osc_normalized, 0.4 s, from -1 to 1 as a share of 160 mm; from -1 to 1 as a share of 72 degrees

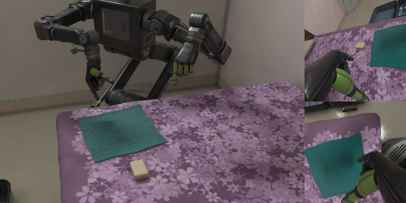R 452 180 152, 12 82 -57, 13 -58 -80, 72, tips 15 -12 123, 15 106 124, 6 43 74, -10 40 66, -21 39 60. L 342 478 246, 0 0 -100, -100 0 0, 72, tips 15 12 123, 15 -106 124, 6 -44 74, -10 -40 66, -21 -39 60. Camera 1399 933 861, -74 -41 -54, -49 87 1

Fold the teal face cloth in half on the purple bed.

[-0.137, 0.135, -0.162, 0.101, 0.264, -0.372, -0.49, 0.000, 0.000, 0.000, 0.000, 0.000, 0.000, 0.000, 0.000, 0.000, 0.000, 0.000, 0.000, 0.000, 0.000, 0.000, 0.000, 0.000, 0.000, 0.000, 0.000, 0.000, -0.49, 0.000, 0.000, 0.000, 0.000, 0.000, 0.000, 0.000, 0.000, 0.000, 0.000, 0.000, 0.000, 0.000, 0.000, 0.000]
